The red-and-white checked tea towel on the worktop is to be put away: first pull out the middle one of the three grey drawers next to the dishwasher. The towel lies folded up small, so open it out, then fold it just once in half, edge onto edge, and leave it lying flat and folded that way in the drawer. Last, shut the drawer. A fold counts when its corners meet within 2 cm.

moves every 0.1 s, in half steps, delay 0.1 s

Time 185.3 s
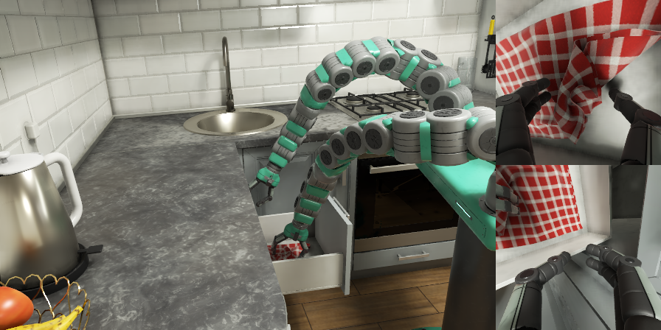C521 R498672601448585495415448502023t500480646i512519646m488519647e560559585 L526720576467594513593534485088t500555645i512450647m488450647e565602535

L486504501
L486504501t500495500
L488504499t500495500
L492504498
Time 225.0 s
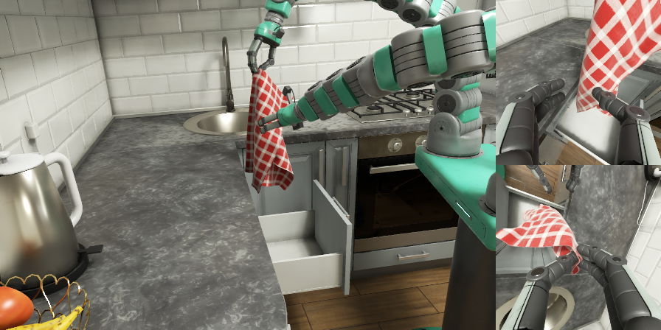C521 R506539571461590480420456459000t500493646i512505647m488504647e592479563 L514579538447545572582507557040t500529645i512472647m488472647e577523436

R500484500500498500500 L513518475504496494500e507508480
R500488500 L513518479504496494500e507508482
R500492500 L509514485502496496500e505504488
R500494500 L505510490502498496500
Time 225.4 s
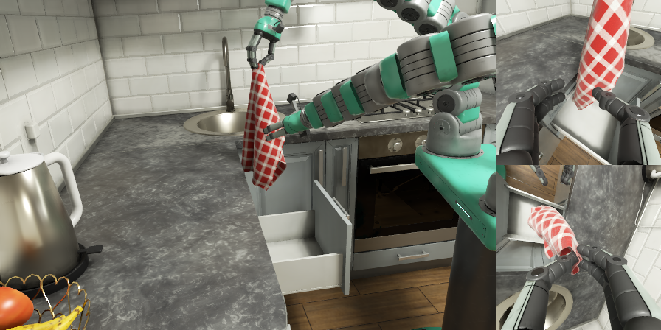C521 R506535571461590480420456458000t500493646i512505647m488504647e593478565 L518584533446545571580501560040t500529645i512472647m488472647e579526431

hold
L500502496
hold
hold
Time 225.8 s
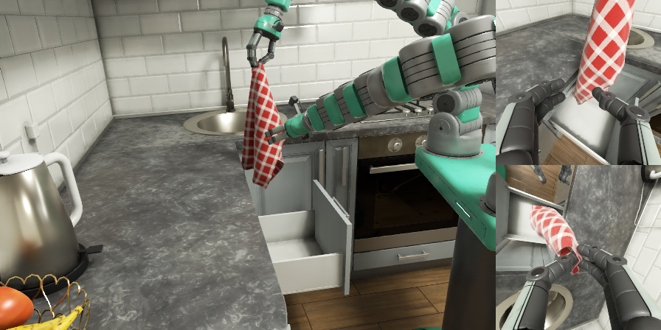C521 R506535571461590480420456459000t500493646i512505647m488504647e593477565 L519585532446545571580500560040t500529645i512472647m488472647e579526430

hold
hold
hold
hold
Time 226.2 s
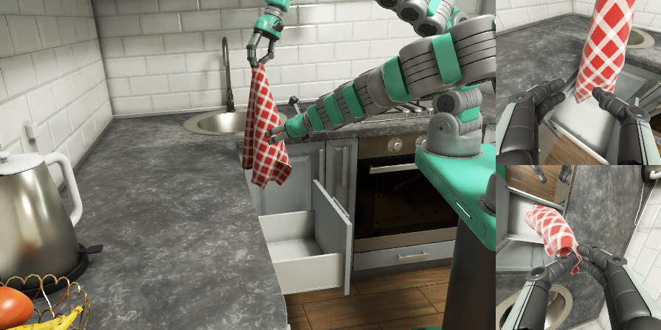C521 R506535571461590480420456459000t500493646i512505647m488504647e593477565 L518585532446545571580500560040t500529645i512472647m488472647e579526430

hold
hold
hold
hold
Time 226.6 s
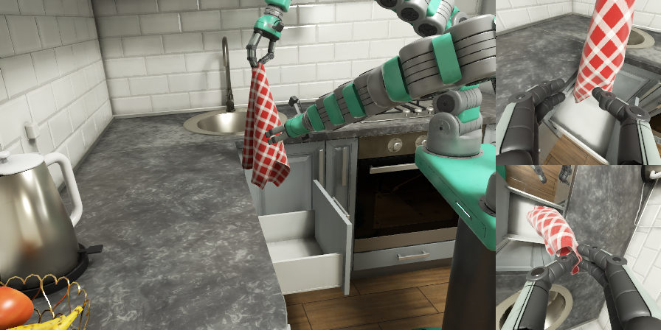C521 R506535571461590480420456459000t500493646i512505647m488504647e593477565 L518585532446545571580500560040t500529645i512472647m488472647e579526430

hold
hold
hold
hold
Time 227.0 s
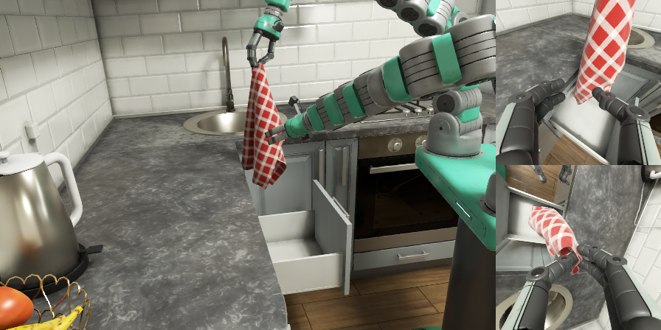C521 R506535571461590480420456459000t500493646i512505647m488504647e593477565 L518585532446545571580500560040t500529645i512472647m488472647e579526430

hold
hold
hold
hold
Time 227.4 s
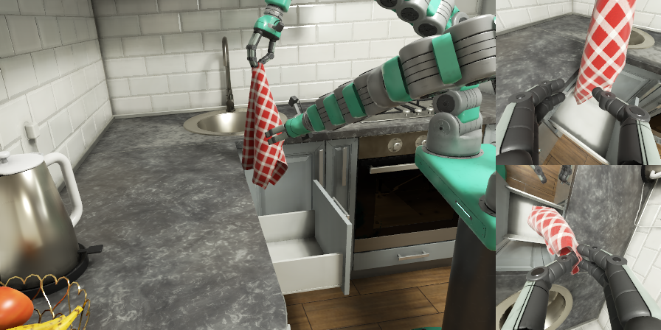C521 R506535571461590480420456458000t500493646i512505647m488504647e593477565 L518585532446545571580500560040t500529645i512472647m488472647e579526430

hold
hold
hold
hold
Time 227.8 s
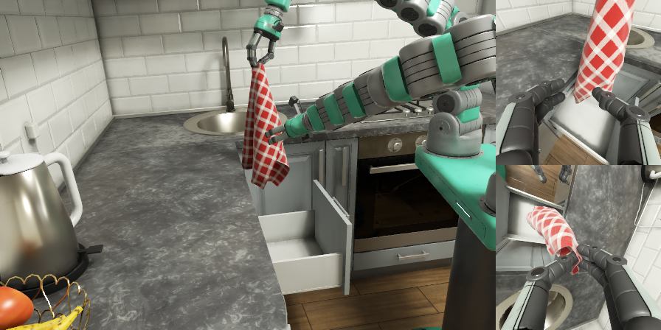C521 R506535571461590480420456459000t500493646i512505647m488504647e593477565 L518585532446545571580500560040t500529645i512472647m488472647e579526430

hold
hold
hold
hold
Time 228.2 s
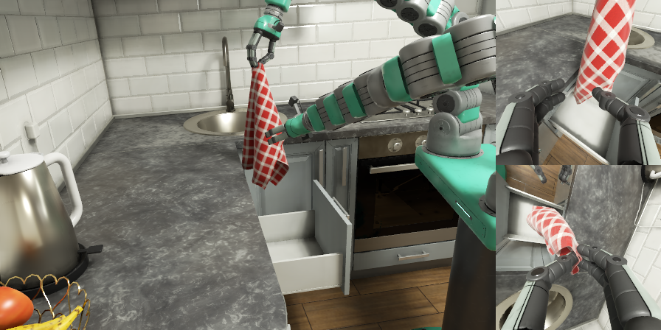C521 R506535571461590480420456459000t500493646i512505647m488504647e593477565 L518585532446545571580500560040t500529645i512472647m488472647e579526430

hold
hold
hold
R500500500498508498500 L502496504498498500500
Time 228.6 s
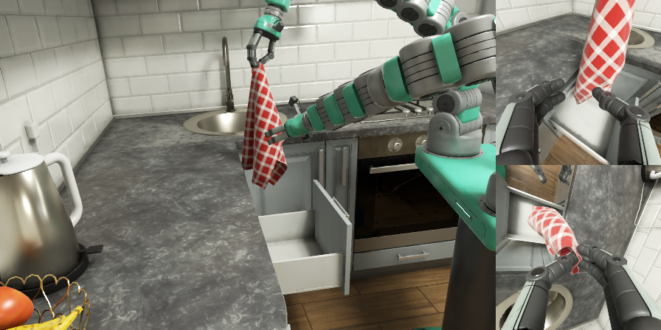C521 R506535571461590480420456459000t500493646i512505647m488504647e593477565 L518585532446545571580500560040t500529645i512472647m488472647e579526430

R500500500494516496500 L504490508498496500500
R500500500488526495500 L511480511498494500500e507464524
R500500500484536493500 L515472517500492498500e512450533
R500500500481544491500 L517466521500492498500e516444539
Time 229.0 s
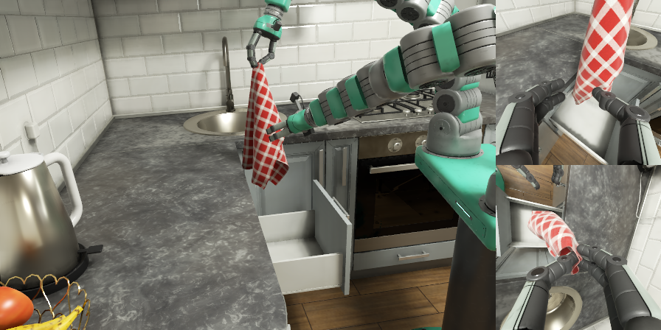C521 R506535571461590480414457474000t500493646i512505647m488504647e593477565 L520582533444546569578500563040t500529645i512472647m488472647e580522433

R500500500481546489500 L517466521498490498500
R500500500479546489500 L517468523498490498500
R500500500479546491500 L517468523498490498500
R502500500479546491500 L517468523498490500500
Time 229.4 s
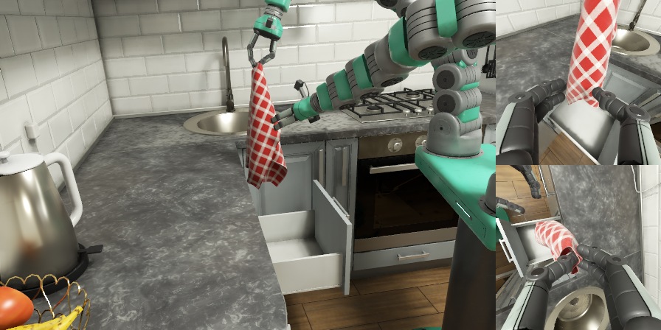C521 R506535571461590480408463510000t500493646i512505647m488504647e592477565 L523575538440548564573500569040t500529645i512472647m488472647e584510442

R502500500479546491500 L513470523500490500500
R500500500479546489500 L509476523500490500500
R500498500479546489500 L507478524500490500500
R500498502479548489500 L507476526498492500500
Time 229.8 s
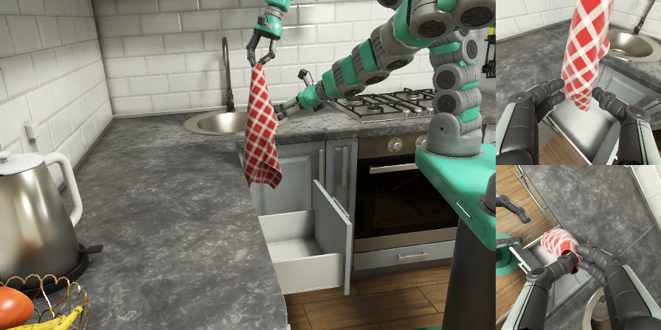C521 R506535571461590479415474546000t500493646i512505647m488504647e593477565 L525569543436549559568500574040t500529645i512472647m488472647e589501451

R500500500481548491500 L507476526498492498500
R500500500481546491500 L505476526500490498500
R500500500479546489500 L505478526500490500500
R500500500479546489500e498506502 L505480524500492500500
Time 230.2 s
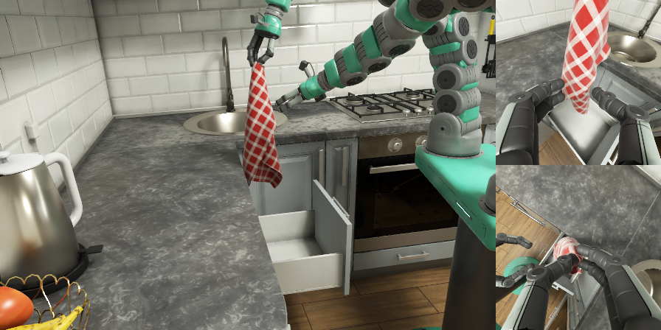C521 R506535571461590480435488575000t500493646i512505647m488504647e593476565 L527564548433550554563500578040t500529645i512472647m488472647e593493462

R500500500479546491500e500506498 L507482522500492500500
R500498500479546491500 L505486516500494500500
R500500500479546489500 L503490510
R500502500479546489500 L500496504500498500500
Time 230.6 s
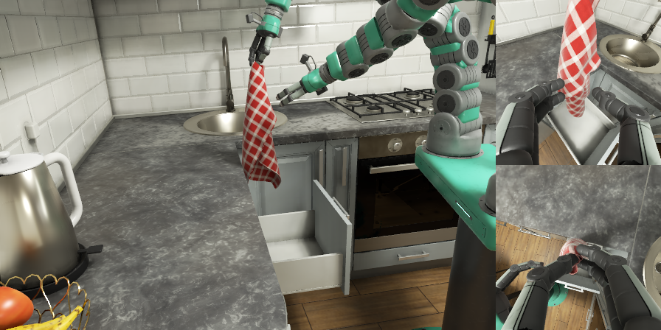C521 R506535571461590480468508595000t500493645i512505647m488504647e593477565 L528560552430550551559500581040t500529645i512472647m488472647e598487471

R500500500479546489500
R500500500481544491500 L500500500
R500500500483542491500
R500500500486532493500
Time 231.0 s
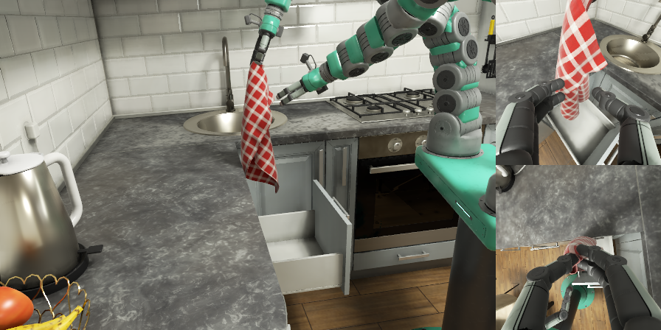C521 R506535571461590480502522597000t500493645i512505647m488504647e593477565 L528560552430550550558500581040t500529645i512472647m488472647e599487471

R500500500490520497500
R500500500496510498500
hold
hold
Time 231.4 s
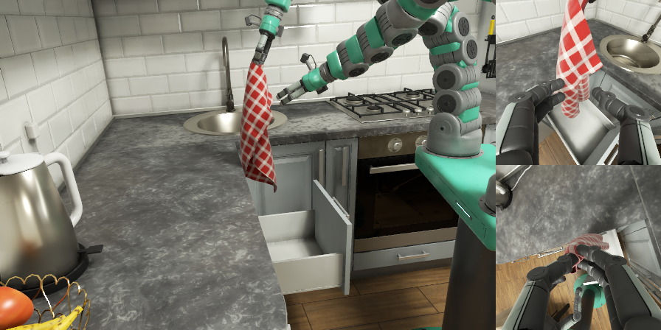C521 R506535571461590480511526596000t500493645i512505647m488504647e593477565 L528560552430550550558500581040t500529645i512472647m488472647e599487471

hold
hold
hold
hold
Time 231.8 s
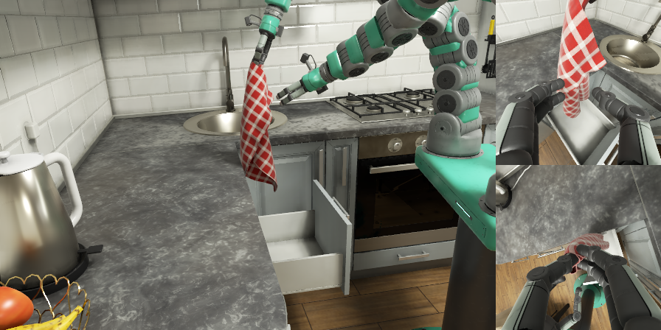C521 R506535571461590480511526596000t500493645i512505647m488504647e593477565 L528560552430550550558500581040t500529645i512472647m488472647e599487471

hold
hold
hold
hold
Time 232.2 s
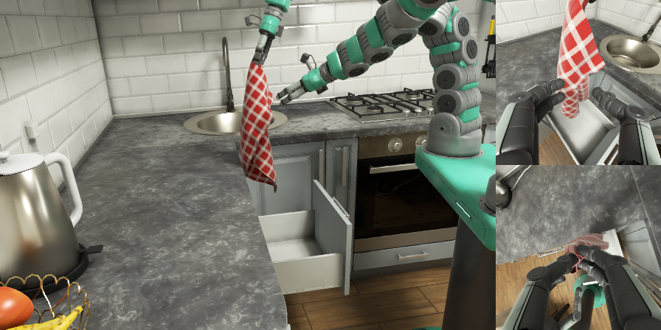C521 R506535571461590480511526596000t500493645i512505647m488504647e593477565 L528560552430550550558500581040t500529645i512472647m488472647e599487471

hold
hold
hold
hold
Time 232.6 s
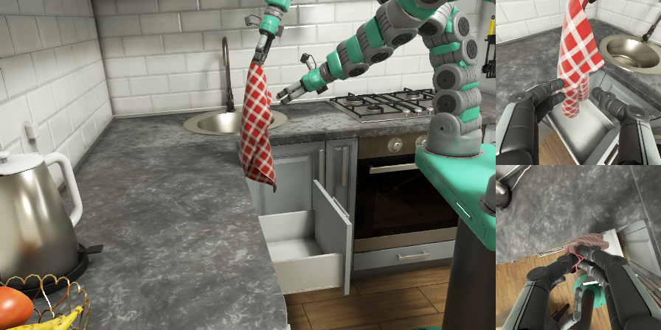C521 R506535571461590480511526596000t500493645i512505647m488504647e593477565 L528560552430550550558500581040t500529645i512472647m488472647e599487471

hold
hold
hold
R500498500496508498500
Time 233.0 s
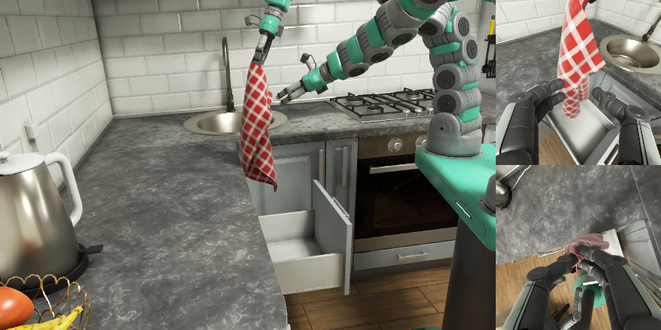C521 R506535571461590480511526596000t500493645i512505647m488504647e593477565 L528560552430550550558500581040t500529645i512472647m488472647e599487471

R500498500494516496500
R500500500490526495500
R500500500484536493500
R502500500481542491500
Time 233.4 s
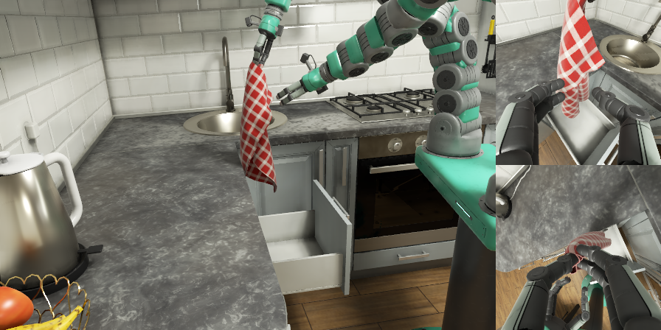C521 R506535571461590480530533590000t500493645i512505647m488504647e593477565 L528560552430550550558500581040t500529645i512472647m488472647e599487471

R500500500481544489500
R500500500479546489500
R500500500479546491500
R500500500481546491500
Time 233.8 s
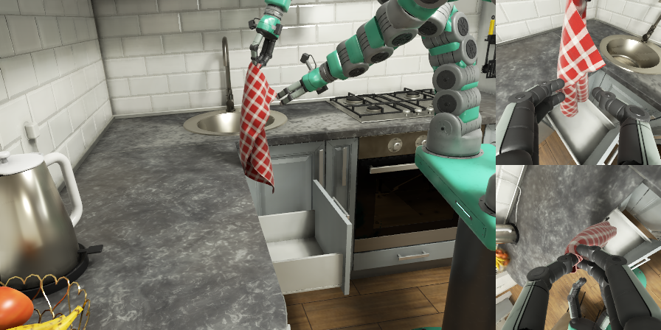C521 R506535571461590480556541572000t500493645i512505647m488504647e593476566 L528560552430550550558500581040t500529645i512472647m488472647e599487471

R500500500481546491500
R500500500481544491500
R500498500481540491500
R500498498486530493500
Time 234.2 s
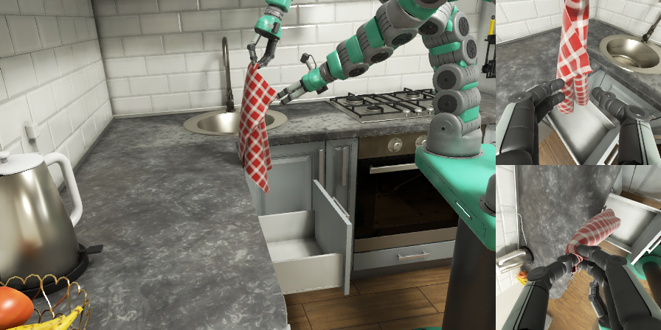C521 R506535571461590480579544543000t500493645i512505647m488504647e593476565 L528560552430550550558500581040t500529645i512472647m488472647e599487471

R500500500492520494500
R500500500496510498500
hold
hold
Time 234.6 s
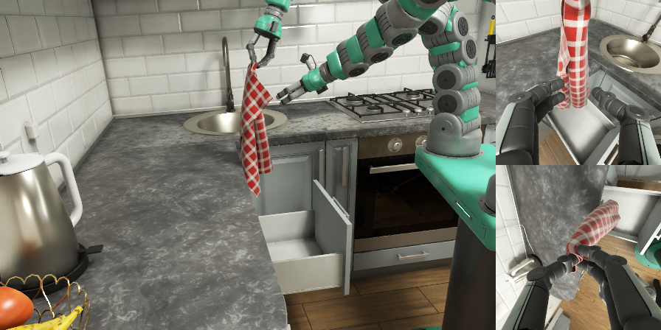C521 R506535571461590480585544530000t500493645i512505647m488503647e593476565 L528560552430550550558500581040t500529645i512472647m488472647e599487471

hold
hold
hold
hold
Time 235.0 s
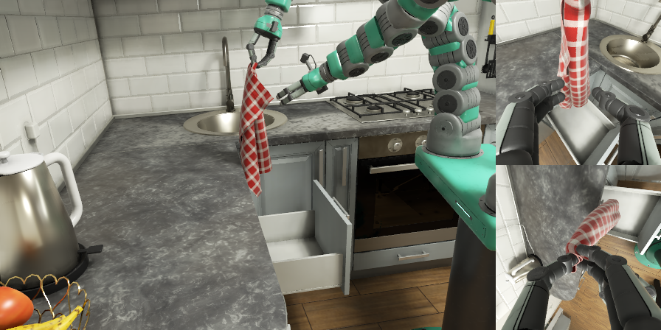C521 R506535571461590480585544530000t500493645i512505647m488503647e593476565 L528560552430550550558500581040t500529645i512472647m488472647e599487471

hold
hold
hold
hold
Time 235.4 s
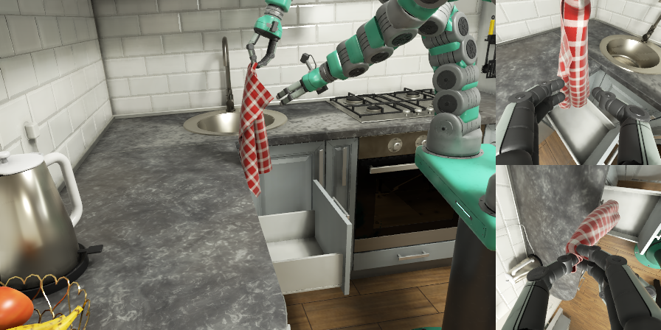C521 R506535571461590480585544530000t500493645i512505647m488503647e593476565 L528560552430550550558500581040t500529645i512472647m488472647e599487471

hold
hold
hold
hold
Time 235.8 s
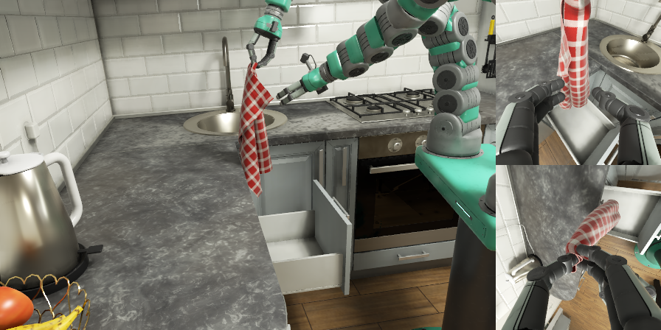C521 R506535571461590480585544530000t500493645i512505647m488503647e593476565 L528560552430550550558500581040t500529645i512472647m488472647e599487471

hold
hold
hold
hold
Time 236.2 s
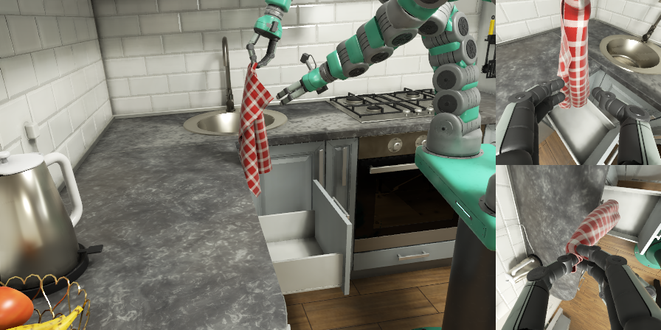C521 R506535571461590480585544530000t500493645i512505647m488503647e593476565 L528560552430550550558500581040t500529645i512472647m488472647e599487471

hold
hold
R500500500498504498500
R500500500496510498500
R500500500494518496500
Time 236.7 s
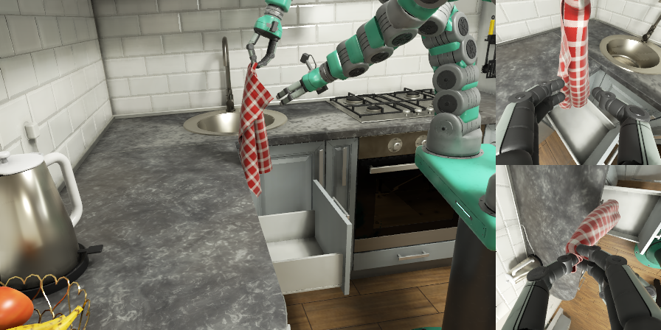C521 R506535571461590480585544529000t500493645i512505647m488503647e593476565 L528560552430550550558500581040t500529645i512472647m488472647e599487471

R500500500490524495500e498508498
R500500500488528493500
R500500502488530493500
R500500500486528495500
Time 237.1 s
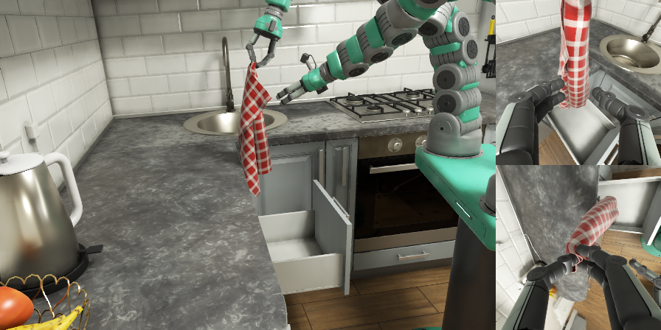C521 R506535571461590480590542512000t500493645i512505647m488503647e593477565 L528560552430550550558500581040t500529645i512472647m488472647e599487471

R500500500488526495500
R500500500492520494500
R500500500494514496500
hold
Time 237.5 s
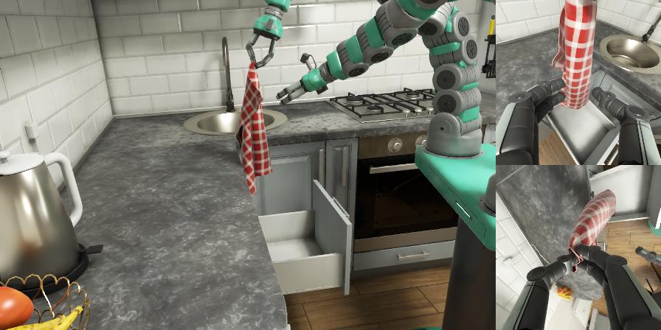C521 R506535571461590480592538491000t500494645i512505647m488503647e593477565 L528560552430550550558500581040t500529645i512472647m488472647e599487471

hold
hold
hold
hold
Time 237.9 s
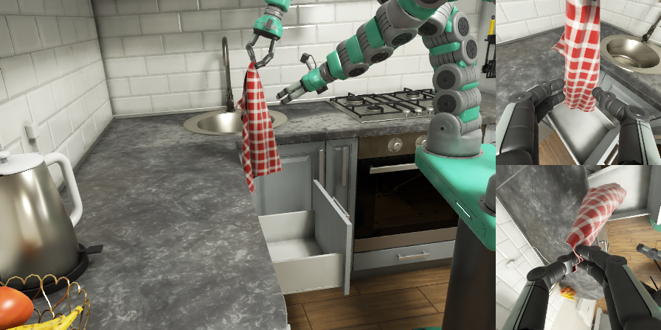C521 R506535571461590480592537488000t500494645i512505647m488503647e593477565 L528560552430550550558500581040t500529645i512472647m488472647e599487471

hold
hold
hold
hold
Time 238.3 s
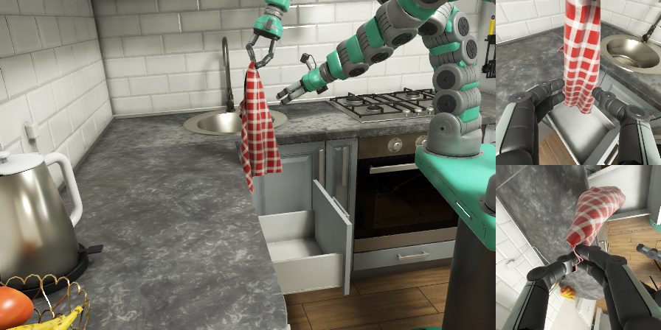C521 R506535571461590480592537488000t500494645i512505647m488503647e593477565 L528560552430550550558500581040t500529645i512472647m488472647e599487471

hold
hold
hold
hold
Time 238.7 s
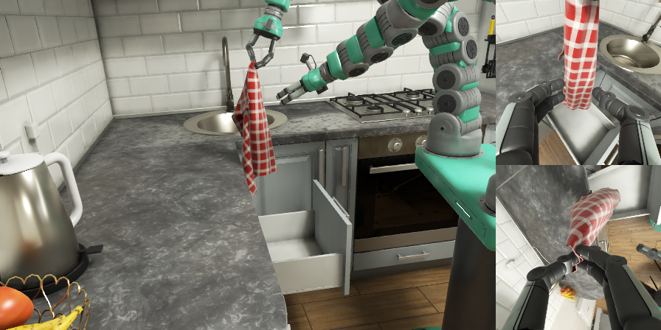C521 R506535571461590480592537488000t500494645i512505647m488503647e593477565 L528560552430550550558500581040t500529645i512472647m488472647e599487471

hold
hold
hold
hold
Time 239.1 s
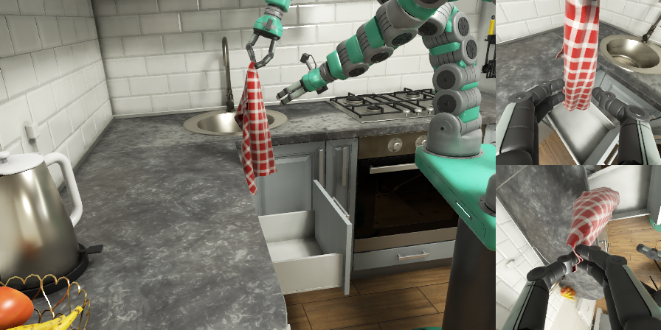C521 R506535571461590480592537488000t500494645i512505647m488503647e593477565 L528560552430550550558500581040t500529645i512472647m488472647e599487471

hold
hold
hold
hold
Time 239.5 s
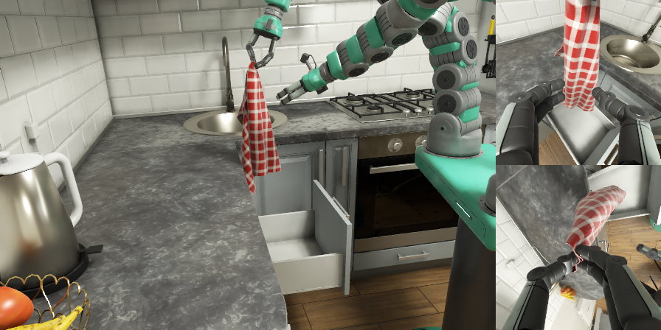C521 R506535571461590480592537488000t500494645i512505647m488503647e593477565 L528560552430550550558500581040t500529645i512472647m488472647e599487471

hold
hold
hold
hold
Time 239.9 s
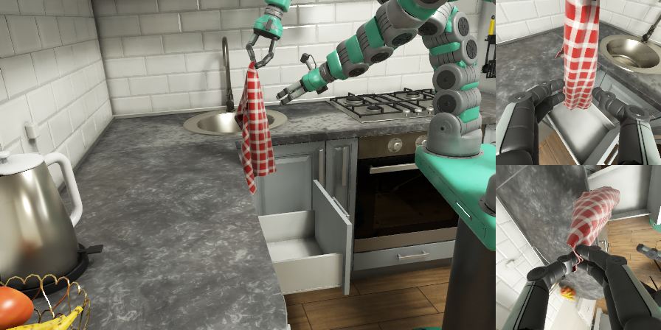C521 R506535571461590480592537488000t500494645i512505647m488503647e593477565 L528560552430550550558500581040t500529645i512472647m488472647e599487471

hold
hold
hold
hold
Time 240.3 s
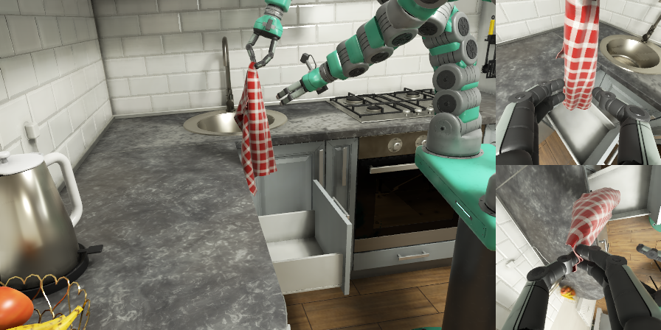C521 R506535571461590480592537488000t500494645i512505647m488503647e593477565 L528560552430550550558500581040t500529645i512472647m488472647e599487471

hold
hold
hold
hold
